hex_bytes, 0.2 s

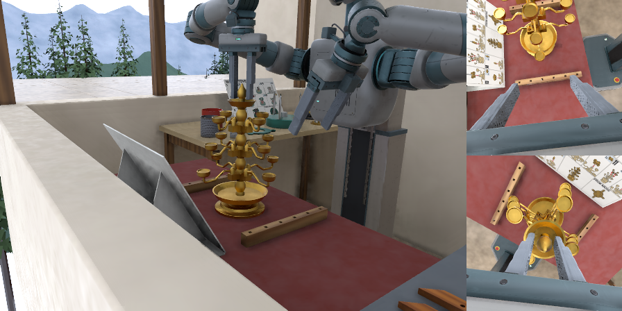R 26 111 1066, 1 100 0, -86 0 50, 38. L 187 161 862, -28 87 40, 81 0 58, 99. Base. Camera 463, 0 26 96, 100 -1 0

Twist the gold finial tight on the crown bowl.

8028098067FE7F7363B32800800800800800800390800800800
